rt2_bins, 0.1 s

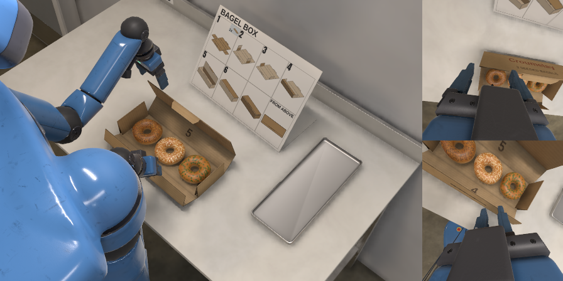R 396 64 119, 50 9 -86, 63 -73 29, 24. L 613 276 187, 20 0 -98, -2 -100 0, 80. Base. Camera -82 -586 1356, 44 39 -81, 67 -74 0

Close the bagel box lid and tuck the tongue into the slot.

0 126 132 124 124 124 141 205 134 117 126 128 131 128 38 128 128 128
